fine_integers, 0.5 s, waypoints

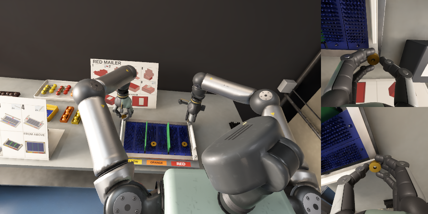R 625 -64 47, -4 0 -100, 96 -29 -3, 26, tips 0 -21 145, 23 10 144, 0 23 147, -23 9 144. L 633 332 46, -4 1 -100, 5 100 0, 27, tips 0 20 144, 23 -8 144, 0 -25 148, -23 -6 143. Base. Camera -83 214 806, 73 -9 -68, -2 -99 11
62550,-6396,4742,-25039,-18673,484,2613,0,-2098,14519,2303,954,14424,0,2284,14724,-2303,929,14395,63295,33157,4608,-795,-31011,-89,2722,0,1979,14404,2303,-799,14384,0,-2513,14773,-2303,-618,14278,0,0,0

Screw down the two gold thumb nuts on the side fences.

62719,-6458,5219,-17528,-25814,276,3716,0,-2677,14425,2303,2221,14622,0,2750,14727,-2303,2228,14593,63249,32855,5101,9344,-29591,-232,3704,0,2750,14443,2303,-2189,14583,0,-2791,14669,-2303,-2086,14575,-11,3,0
